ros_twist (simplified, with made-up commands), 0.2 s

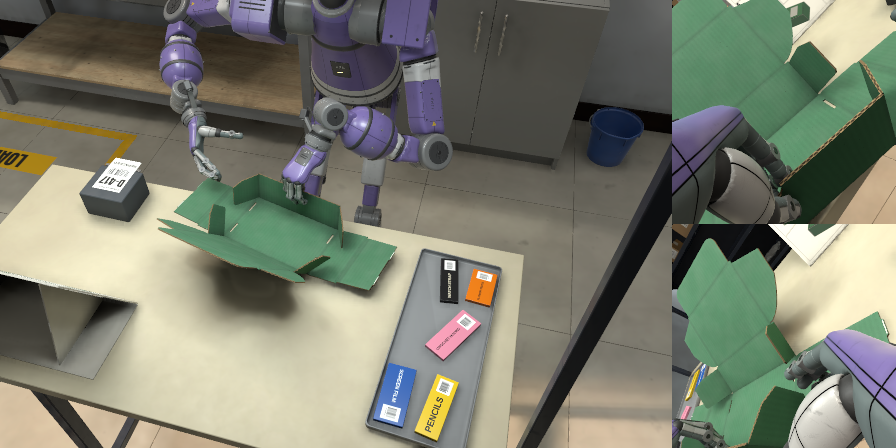R 377 -205 903, 14 98 -17, 93 -19 -33, 96, tips 15 -13 123, 21 105 124, 4 106 125, -13 107 121. L 431 -4 858, 8 -3 -100, -91 40 -8, 0, tips 16 -40 123, 22 -53 125, 4 -52 125, -12 -48 121. Base. Camera 1414 398 1916, -64 -20 -74, -28 96 -2

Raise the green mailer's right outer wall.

right_twist: {linear: {x: -0.145, y: 0.025, z: -0.061}, angular: {x: 0.26, y: -0.12, z: -0.01}}
right_gripper: {position: 0.096}
right_thumb: {thumb_x: 0.000, thumb_y: 0.000, thumb_z: 0.000}
right_index: {index_x: 0.000, index_y: 0.000, index_z: 0.000}
right_middle: {middle_x: 0.000, middle_y: 0.000, middle_z: 0.000}
right_ring: {ring_x: 0.000, ring_y: 0.000, ring_z: 0.000}
left_twist: {linear: {x: 0.000, y: 0.000, z: 0.000}, angular: {x: -0.02, y: 0.00, z: 0.00}}
left_gripper: {position: 0.000}
left_thumb: {thumb_x: 0.000, thumb_y: 0.000, thumb_z: 0.000}
left_index: {index_x: 0.000, index_y: 0.000, index_z: 0.000}
left_middle: {middle_x: 0.000, middle_y: 0.000, middle_z: 0.000}
left_ring: {ring_x: 0.000, ring_y: 0.000, ring_z: 0.000}
cmd_vel: {linear: {x: 0.000, y: 0.000}, angular: {z: 0.00}}
